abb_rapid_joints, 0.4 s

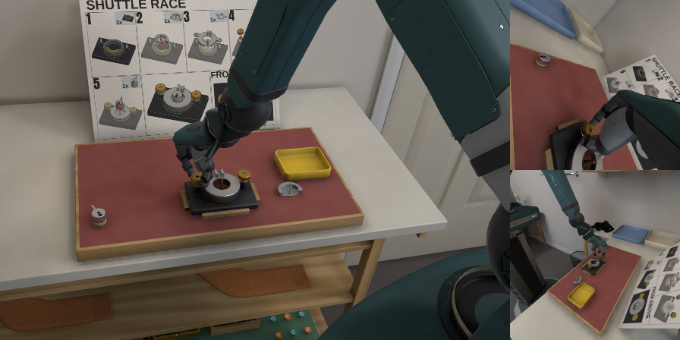R joints -4 47 111 -16 -14, 614 41 80, 4 -15 -99, 97 26 0, 11, tips 15 28 125, 16 62 126, 6 45 64. Torso joints 716. Base. Camera -46 398 689, 63 -47 -62, -53 -84 9
MoveAbsJ [-3.6,47.1,111.0,-16.0,-14.3], vmax, fine, tool0;
g_MoveTo 10.8;
Set_thumb [15.3,27.6,124.6];
Set_index [15.9,62.1,125.8];
Set_middle [6.5,44.6,64.2];
Set_torso [716.2];
Set_base [0.0,0.0,0.0];

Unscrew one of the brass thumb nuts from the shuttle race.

MoveAbsJ [-3.6,46.5,111.5,-16.2,-15.4], vmax, fine, tool0;
g_MoveTo 0.0;
Set_thumb [15.9,40.2,121.6];
Set_index [17.2,49.2,121.6];
Set_middle [6.4,44.7,64.1];
Set_base [0.1,0.0,0.0];
